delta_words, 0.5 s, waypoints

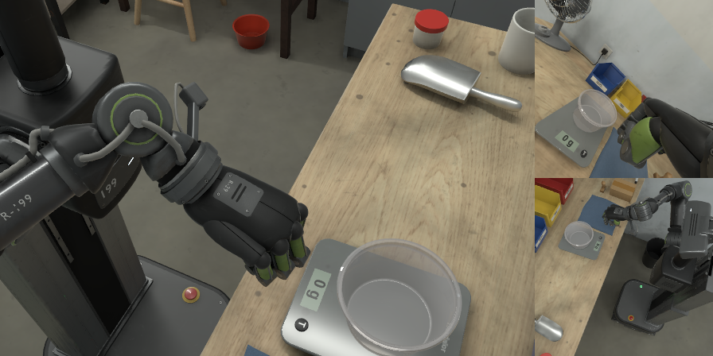R 12 513 301, 19 98 -9, 89 -21 -41, 0, tips 23 46 77, 21 53 110, 6 50 70, -12 46 64, -27 44 58. Camera 696, -1 79 62, 100 1 0

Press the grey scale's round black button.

R left 1 up 11 away 2 tipleft 1t500501500i499500500m500500500r500500500l500500500
